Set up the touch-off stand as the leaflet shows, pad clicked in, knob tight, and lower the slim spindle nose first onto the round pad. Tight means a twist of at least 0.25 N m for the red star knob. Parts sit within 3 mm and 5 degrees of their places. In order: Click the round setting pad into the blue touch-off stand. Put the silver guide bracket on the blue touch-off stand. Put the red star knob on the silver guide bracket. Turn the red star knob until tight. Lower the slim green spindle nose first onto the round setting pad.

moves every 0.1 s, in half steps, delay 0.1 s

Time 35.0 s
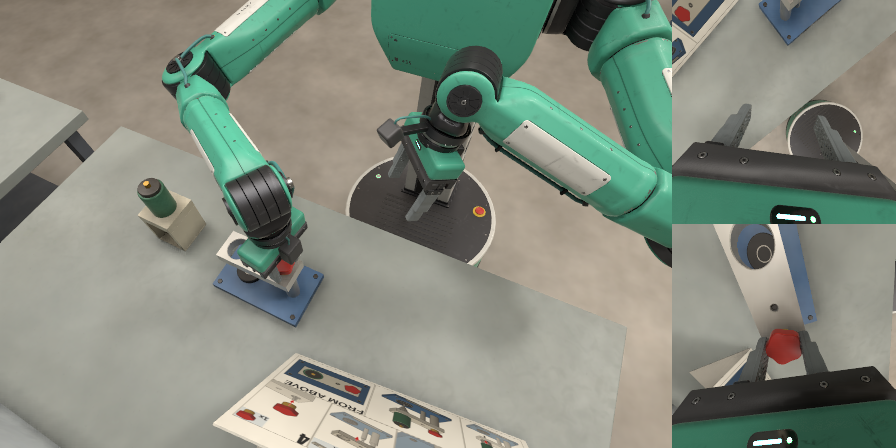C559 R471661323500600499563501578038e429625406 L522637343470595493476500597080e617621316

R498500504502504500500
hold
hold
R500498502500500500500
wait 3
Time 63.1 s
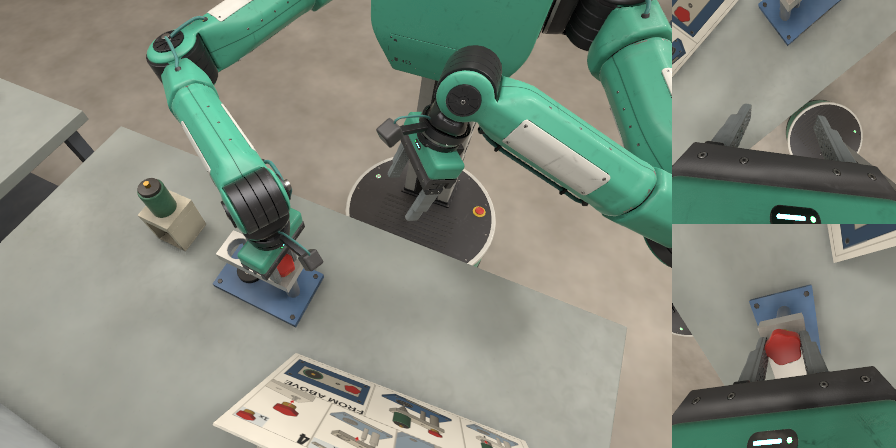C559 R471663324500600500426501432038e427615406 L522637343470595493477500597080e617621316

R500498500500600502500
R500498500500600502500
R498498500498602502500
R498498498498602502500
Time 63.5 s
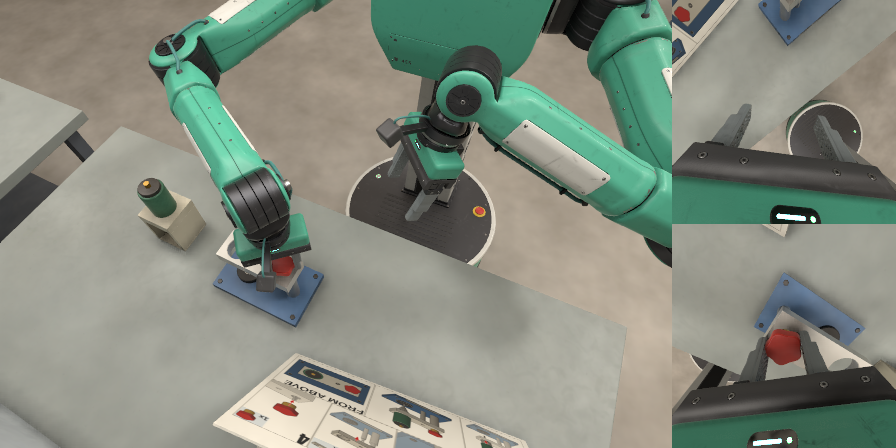C559 R471663324501600501400501494038e427617406 L522637343470595493477500597080e617621316

R498498500500600502500
R498498500500600502500
R496498500502602504500
R496498500502600504500
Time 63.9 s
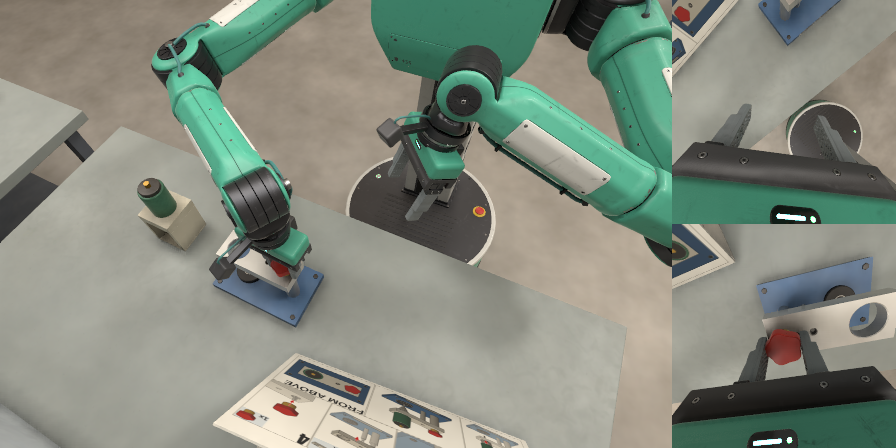C559 R471663324501600500431501573038e427619406 L522637343470595493476500597080e617621316

R496498500502594502500
R496498500500586502500
R500498502500570502500
R502498502500550500500
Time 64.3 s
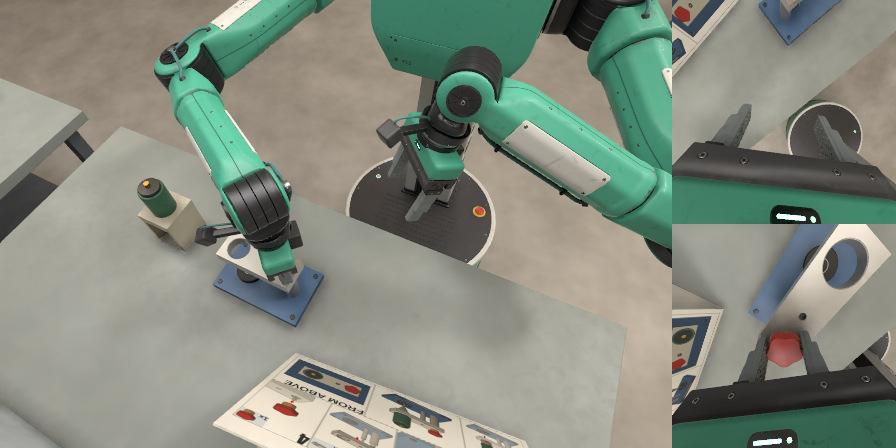C559 R470663324500600500481500598039e428621406 L522637343470595493477500597080e617621316

R502498502500528500500
R500498502500512500500
hold
hold
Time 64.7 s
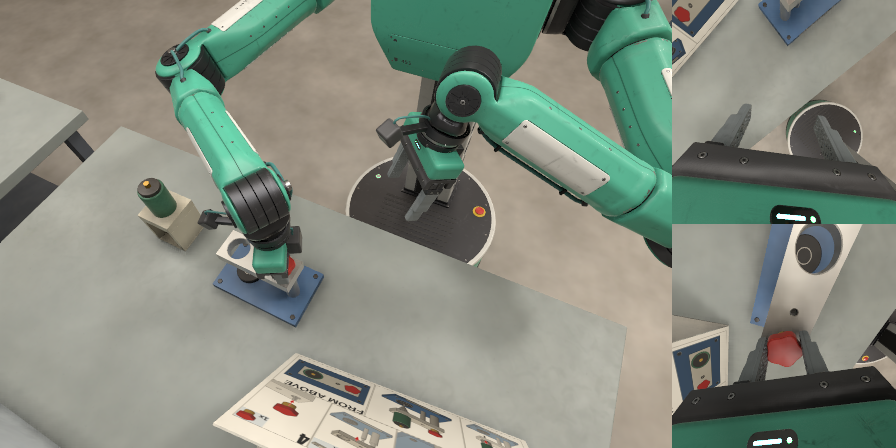C559 R471663324500600500498500600038e428621406 L522637343470595493477500597080e617621316

R500498502500502500524
hold
hold
R502498502
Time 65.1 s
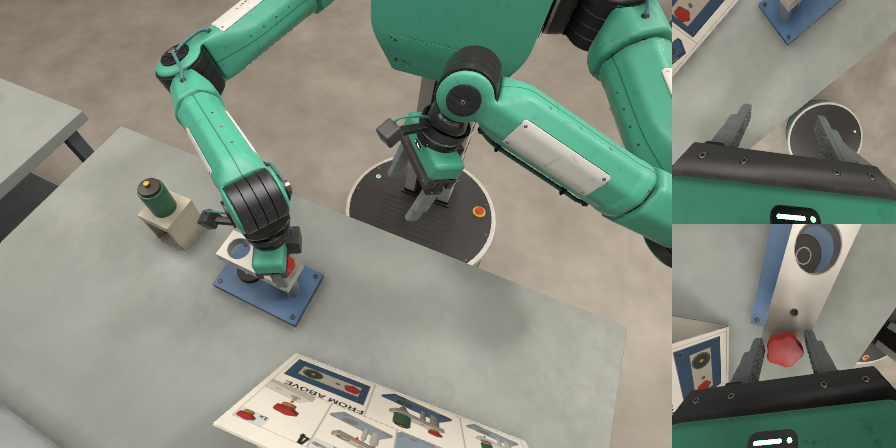C559 R470663324500600500499500600062e428621406 L522637343470595493476500597080e617621316

hold
hold
hold
R502484502
R500468502
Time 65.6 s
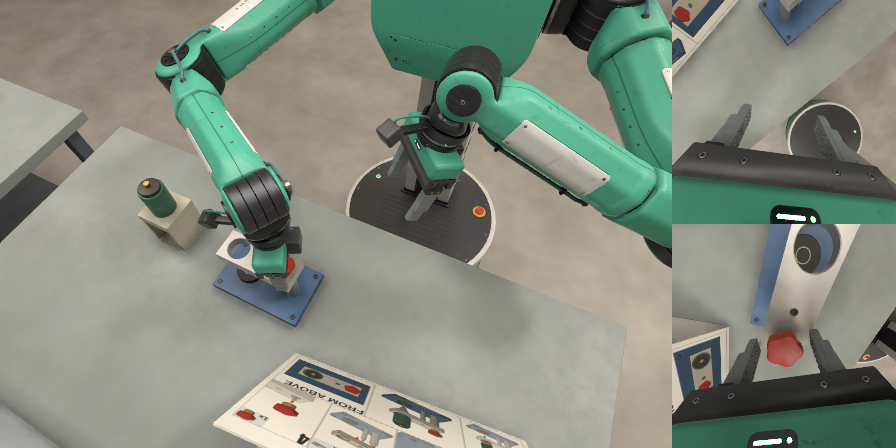C559 R471661324500600500499500600062e428621406 L522637343470595493476500597080e617621316

R498452504500498502500
R493444507500496502524
R482450516500492502500e487464508
R467462524498486504500e475452521
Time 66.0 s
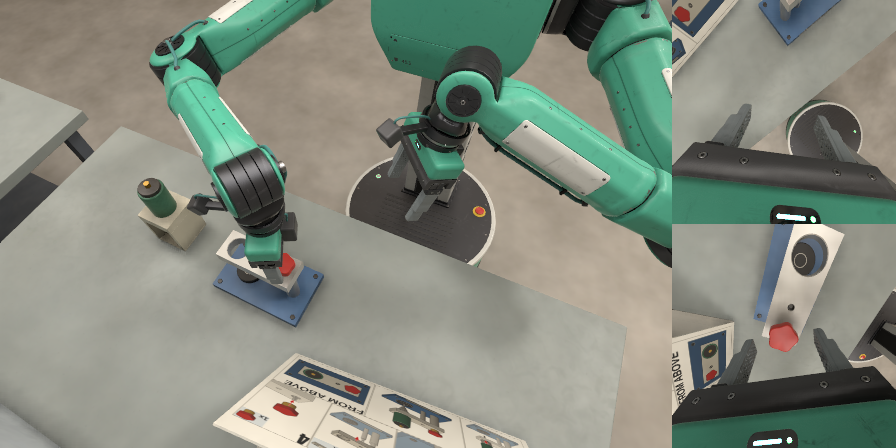C559 R468651325499600500496500600086e426614407 L522637343470595493476500597080e617621316

R447468538497478508500
R432472548497474510500
R425474553499470512500
R421476555499468512500
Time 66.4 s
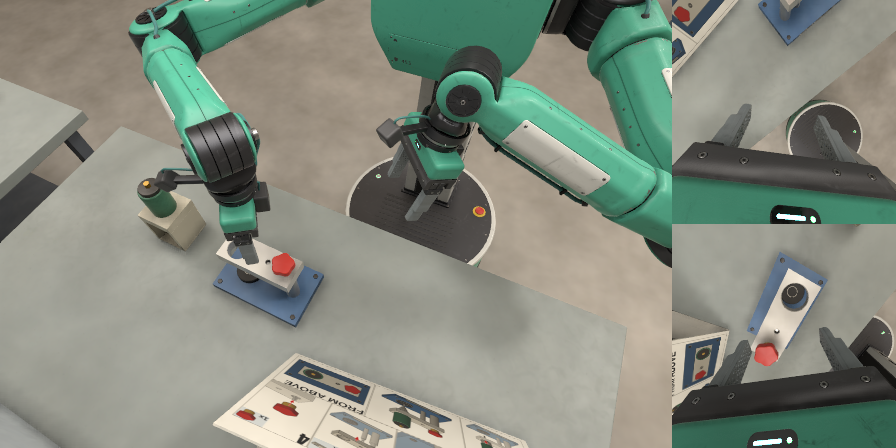C559 R454645335492600497476501597086e417608419 L522637343470595493477500597080e617621316

R421480555497468512500
R421486555495468511500
R421492555495466511500
R421498555495466511500
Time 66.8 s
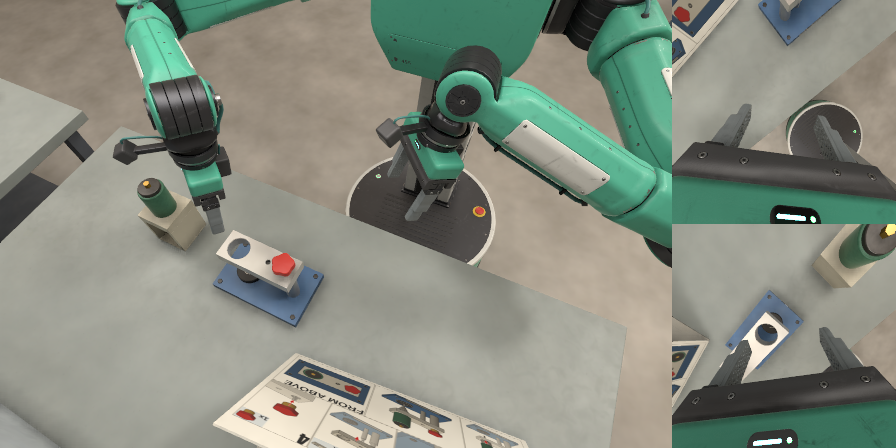C559 R434642348484598489449502586086e408606437 L522637343470595493477500597080e617621316

R423502555495468511500
R423506555493468511500
R423510553493468509500
R425510551493470509500
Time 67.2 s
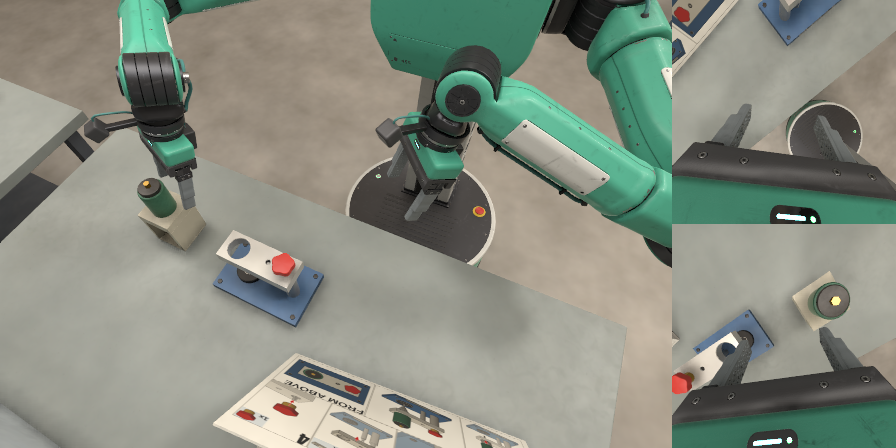C559 R418644358480596480432501573086e403607458 L522637343470595493477500597080e617621316

R436510545493474509500
R449510536493478507500
R467506524496484503500
R482502516498492502500
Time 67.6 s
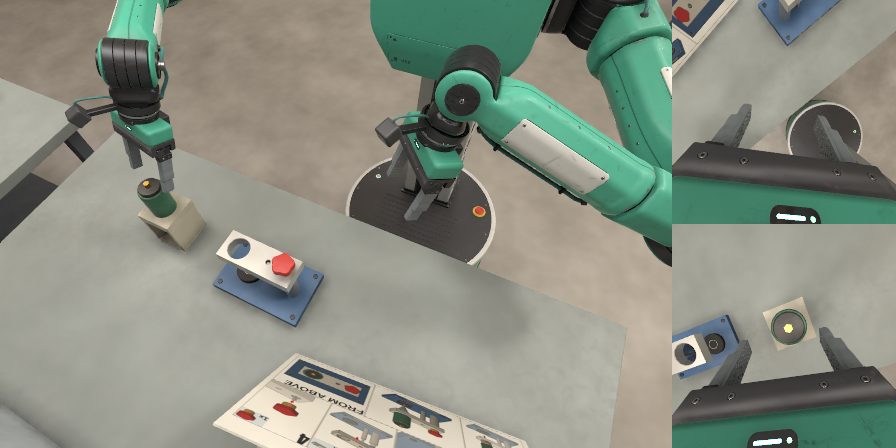C559 R406646366480594472420501560086e402608473 L522637343470595493477500597080e617621316

R493498507500496502500
hold
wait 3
R504498500
R506496499
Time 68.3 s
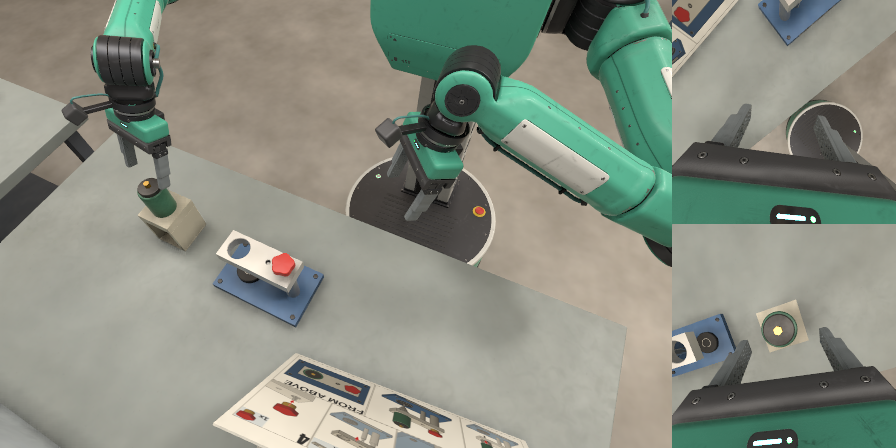C559 R405646367479594471419500559086e402608475 L522637343470595493476500597080e617621316

hold
hold
hold
R500510498500500500492
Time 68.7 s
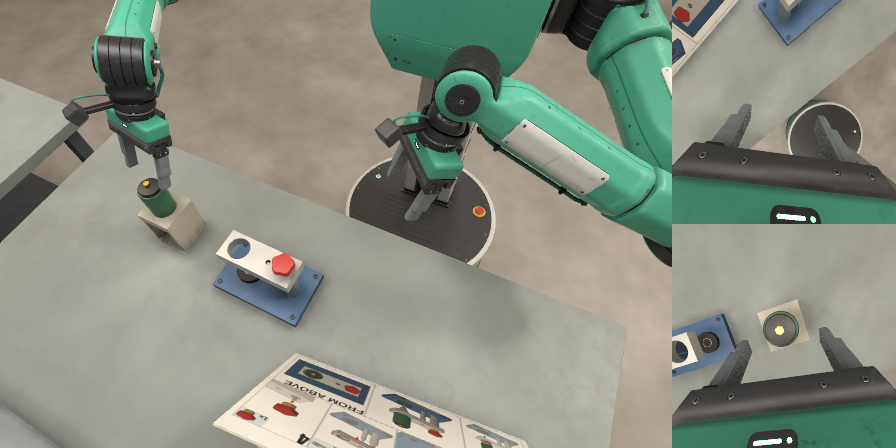C559 R405646367479594471419500559085e402608474 L522637343470595493477500597080e617621316

R499524494
R495540489
R494552485
R494556483
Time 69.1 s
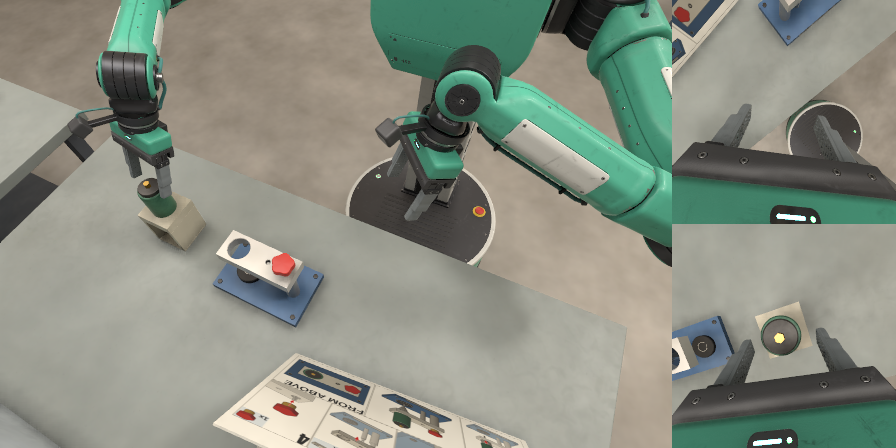C559 R403657364480594472419500559078e402611472 L522637343470595493476500597080e617621316

R496550485
R495534489
R498520496
R502508498
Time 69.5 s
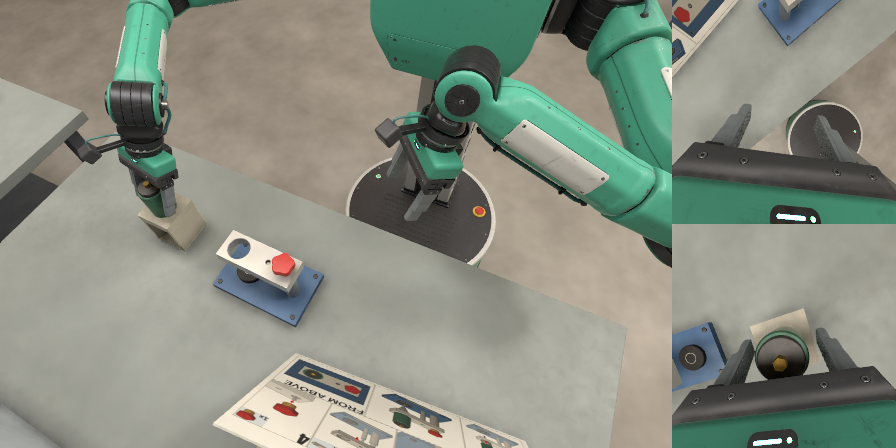C559 R402664361480594472419500559078e403614470 L522637343470595493477500597080e617621316

hold
hold
R502496502500500502460
R502496502500500502460
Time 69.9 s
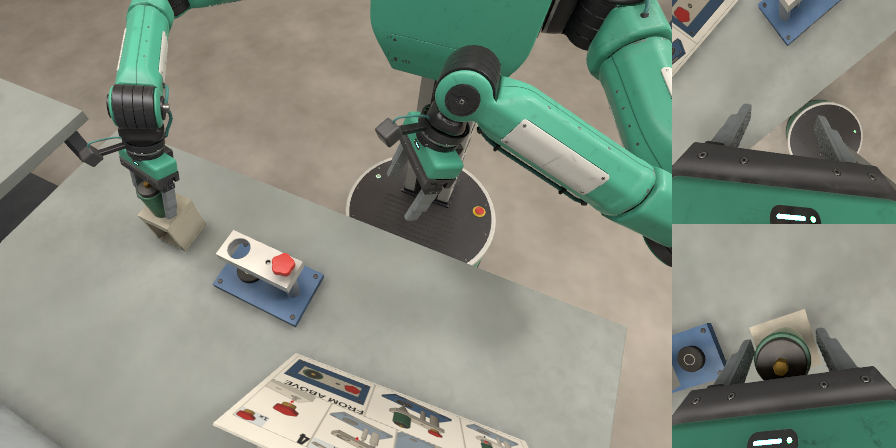C559 R402664361479594471419500559055e403614470 L522637343470595493477500597080e617621316

R502498500500500500460
R502498500500500500460
R502498500500500500490
R502498500500500500490
R502498500500500500490
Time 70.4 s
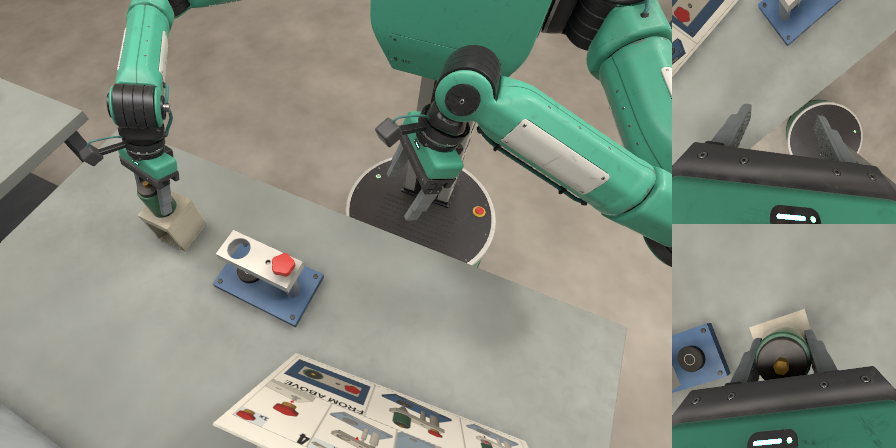C559 R402664361480594471419500559051e403614470 L522637343470595493477500597080e617621316

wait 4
R502482500
R502464500
R502438500
R504418500
R504406502
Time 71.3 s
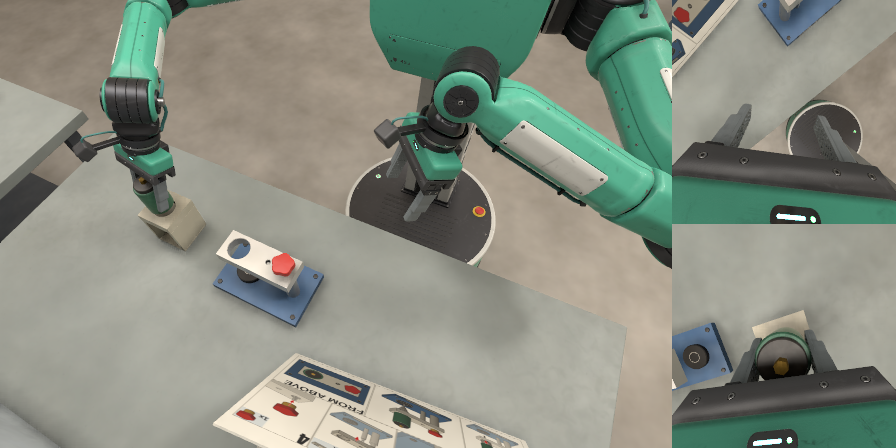C559 R402654361480594472419500559051e402611470 L522637343470595493476500597080e617621316

R504410500
R504416498e500476484
R506420499e498474484
R513432495e500480480
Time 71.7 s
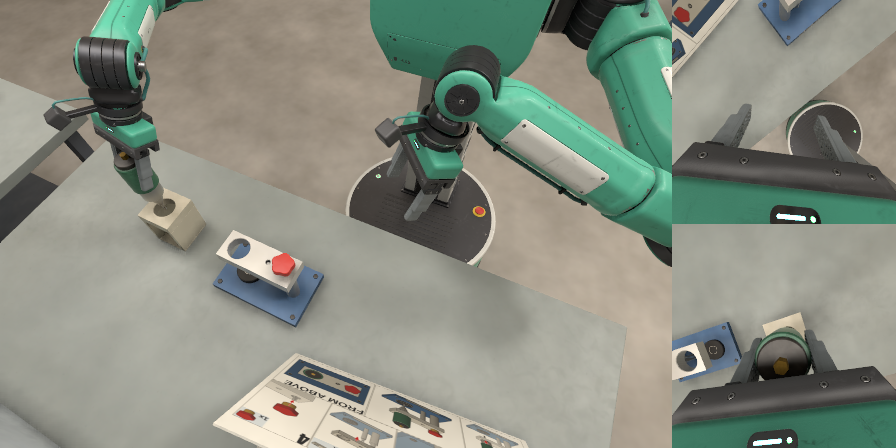C559 R402637361480594471419500558051e402606468 L522637343470595493477500597080e617621316

R521448490500498502500e499486474
R539464477500494502500
R558480467500490500500
R578484455500488500500
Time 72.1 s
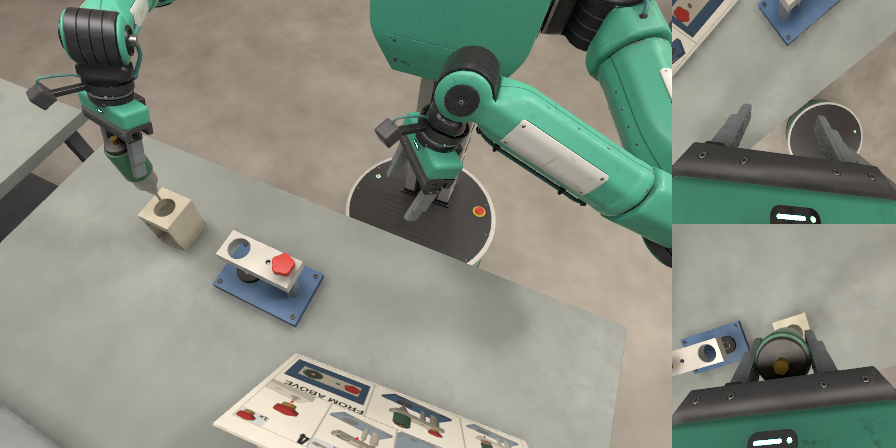C559 R410630356481594471416500555051e403604461 L522637343470595493476500597080e617621316

R591488449498486500500
R595488445498484500500
R593488447500484500500
R589486448500486500500
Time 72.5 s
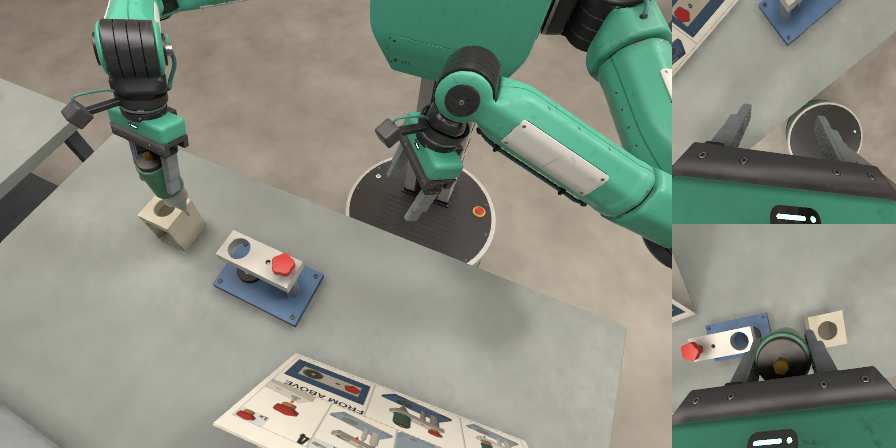C559 R430629344484594469411500545051e405604445 L522637343470595493476500597080e617621316

R584488452500488500500e523492428
R569496462500488500500e519494446
R552504472498490500500
R534520484
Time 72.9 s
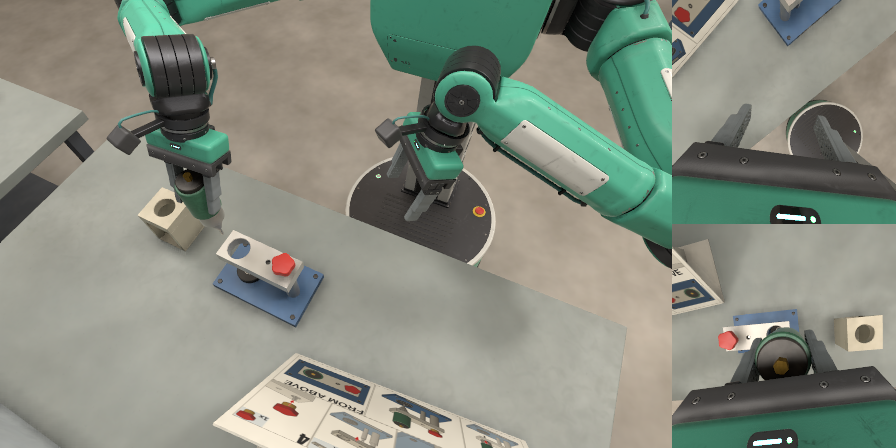C559 R444630336487594468407500538051e410603433 L522637343470595493476500597080e617621316

R519534494500498500500
R510542501
R504542502
R502532504
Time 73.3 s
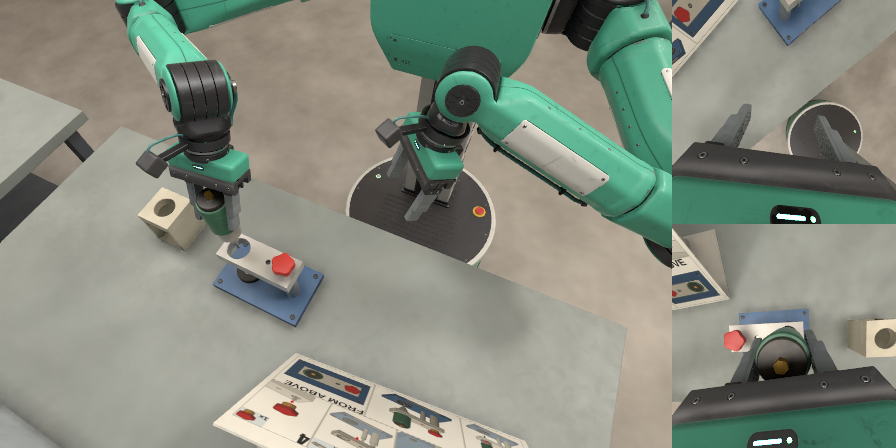C559 R447640334488594467407500536051e410608432 L522637343470595493477500597080e617621316

R502520504
R504504502
hold
hold
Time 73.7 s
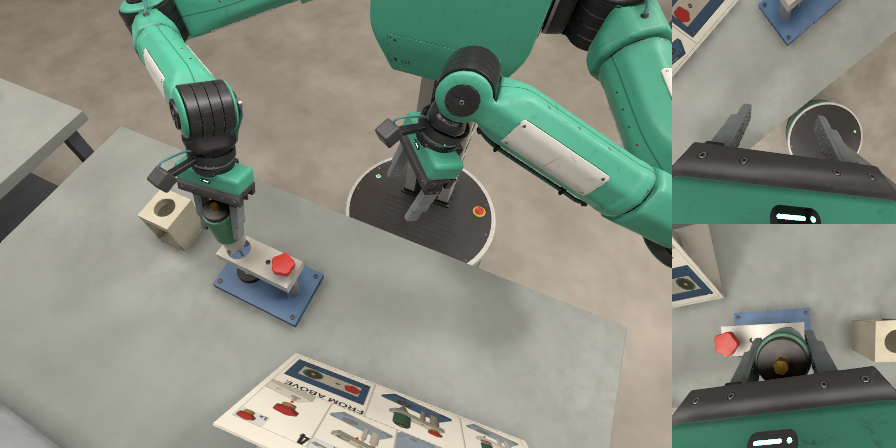C559 R447644334488594467407500536051e410609433 L522637343470595493476500597080e617621316

hold
R502500502
R502510500
R502516500
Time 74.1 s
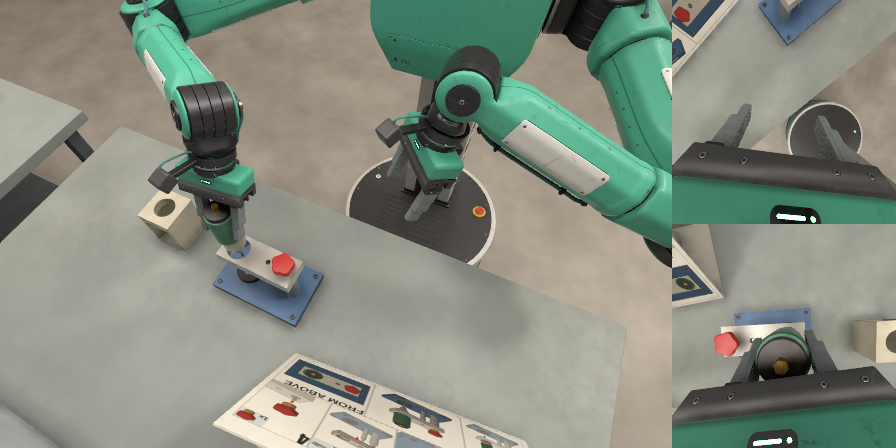C559 R447646333488594467407500536051e410610433 L522637343470595493476500597080e617621316

R502518500
R502518502
R502520504
R503520504
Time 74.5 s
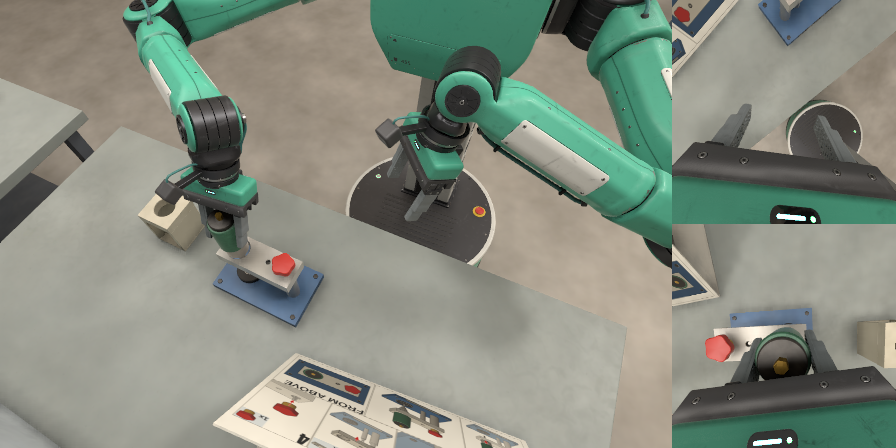C559 R447652333488594467407501536051e410613433 L522637343470595493476500597080e617621316

R502520502500500502500
R502516502
R502512502
R502508502
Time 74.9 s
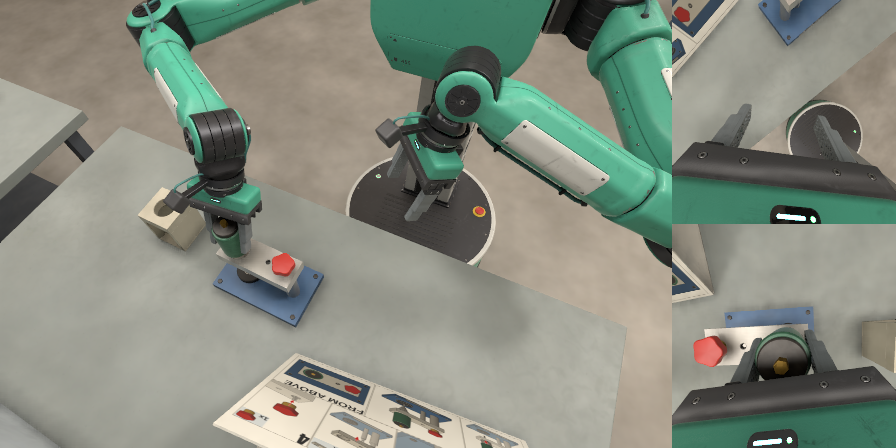C559 R447657333488594467407500536051e410616433 L522637343470595493476500597080e617621316

R502504502
R502502502
R502502502
hold
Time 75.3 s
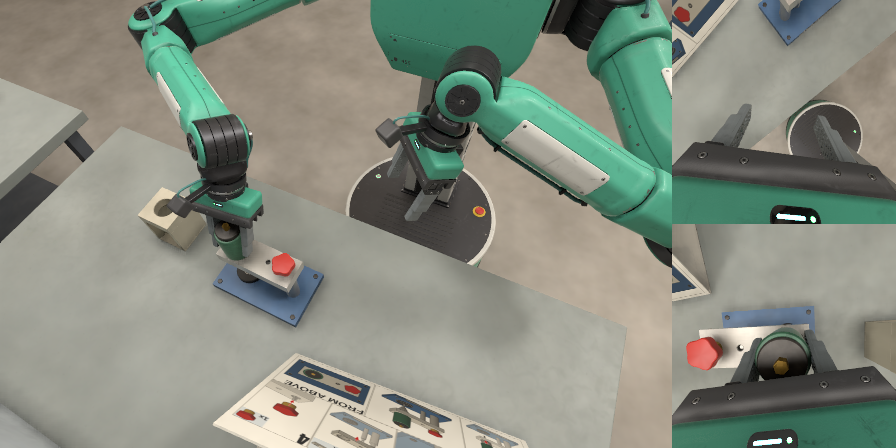C559 R447659333487594467407500536051e410616434 L522637343470595493477500597080e617621316

R502498502
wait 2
R502500502500500500523
R502498502
hold
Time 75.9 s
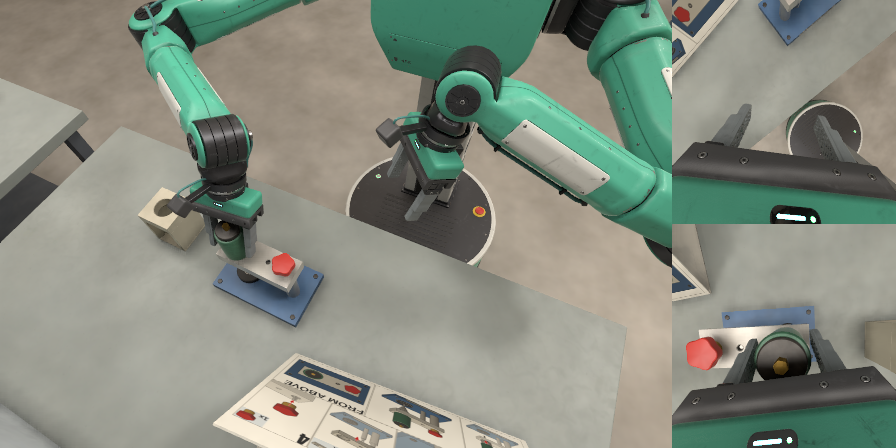C559 R447659333488594467407500536074e410617434 L522637343470595493477500597080e617621316

hold
hold
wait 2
R503486504
R507470511
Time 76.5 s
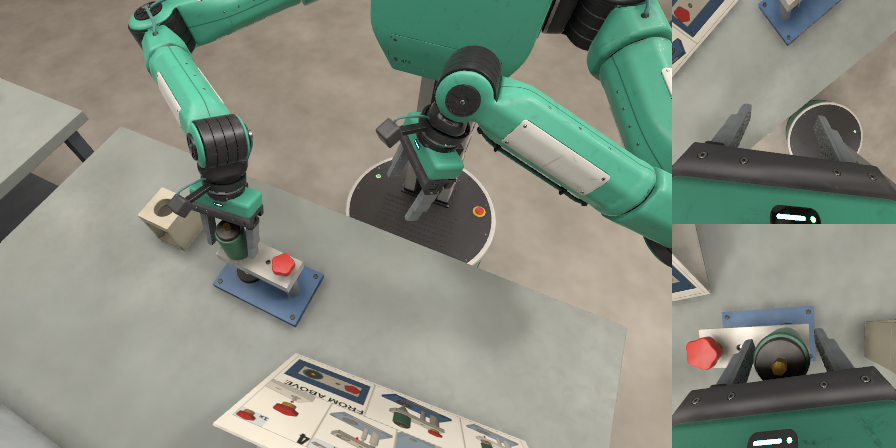C559 R447658333488594467407500536074e410616434 L522637343470595493476500597080e617621316

R510448519e496476503
R511430526e493466507
R511428529
R512438532
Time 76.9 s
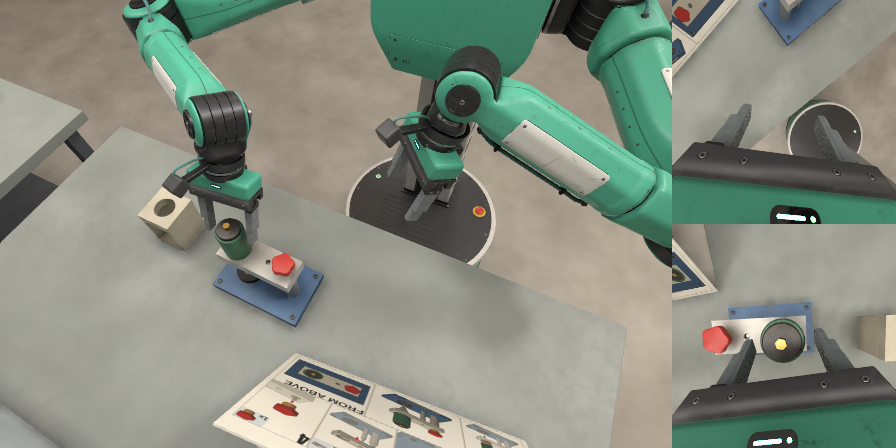C559 R449647338487594467407500536074e409610436 L522637343470595493477500597080e617621316

R513452540
R516466552
R518476569
R521480579
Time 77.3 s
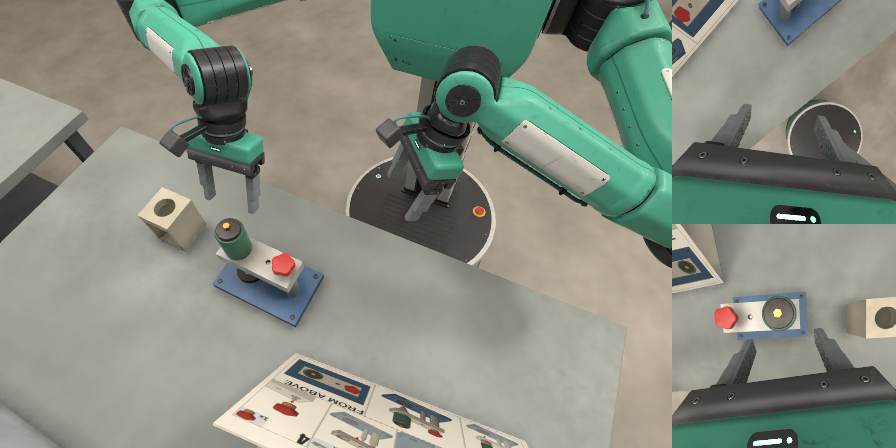C559 R452638348487594467407500536074e406607443 L522637343470595493477500597080e617621316

R519482573
R517486558
R511492540
R507494523
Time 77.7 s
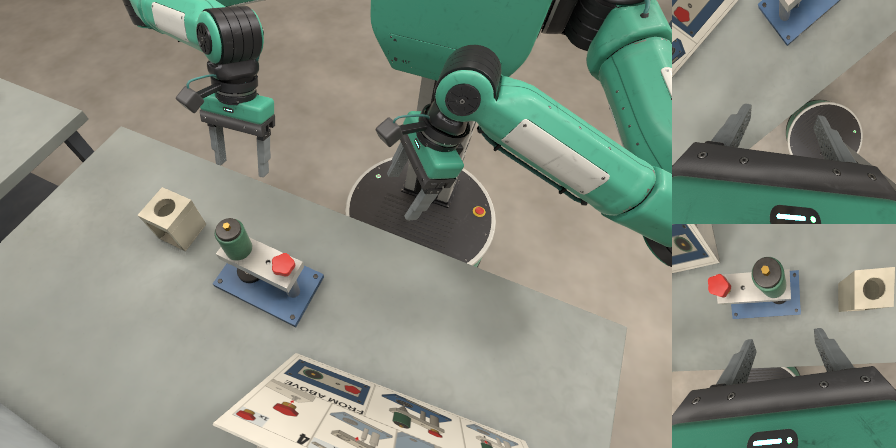C559 R455635363487593467407500536074e404606451 L522637343470595493477500597080e617621316

R505496511
R503498504
hold
hold
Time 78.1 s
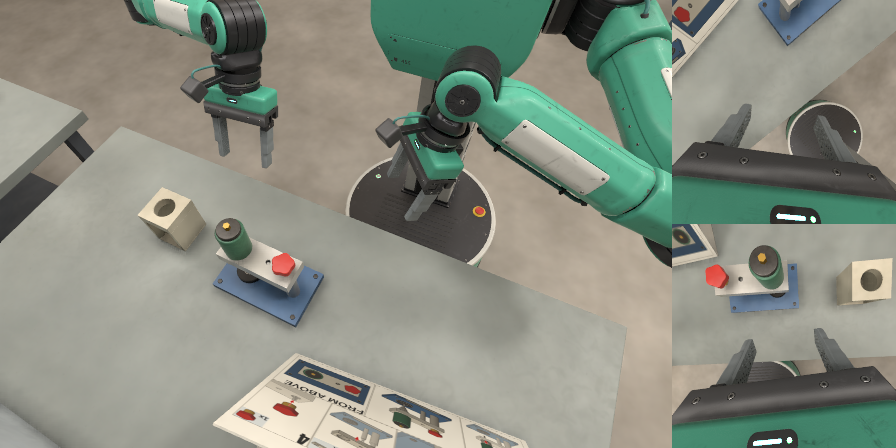C559 R455634364487594467407500536074e404606452 L522637343470595493476500597080e617621316

hold
hold
hold
hold
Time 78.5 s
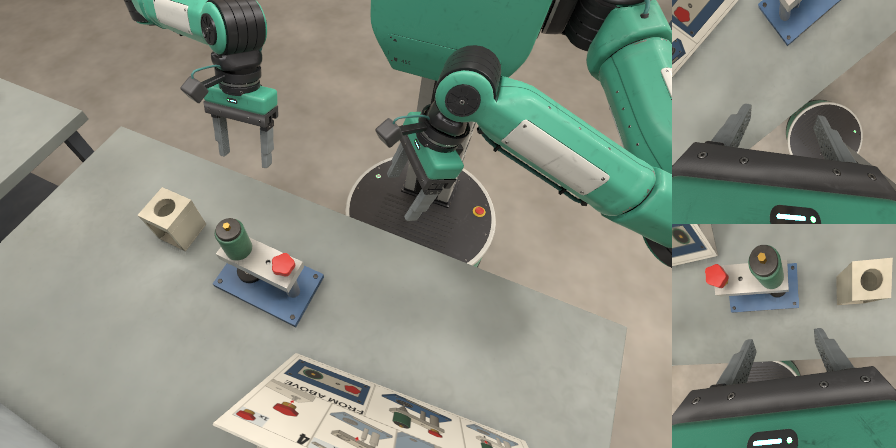C559 R455634364487594467407500536074e404606452 L522637343470595493477500597080e617621316

hold
hold
hold
hold
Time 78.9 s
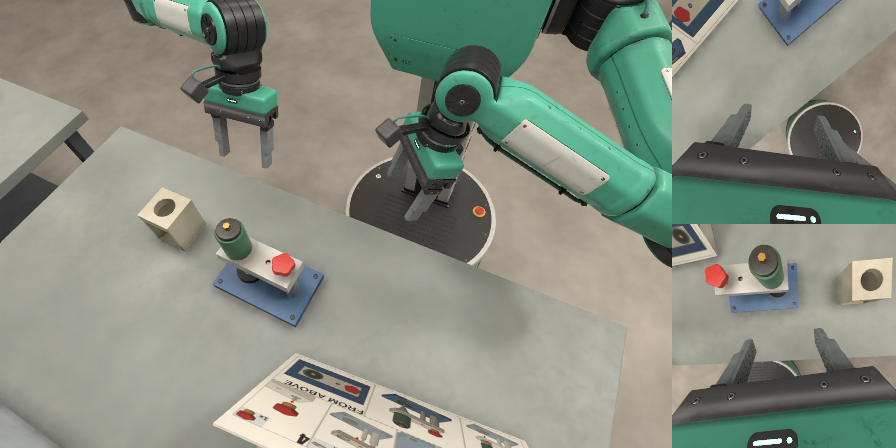C559 R455634364487594467407500536074e404606451 L522637343470595493477500597080e617621316

done
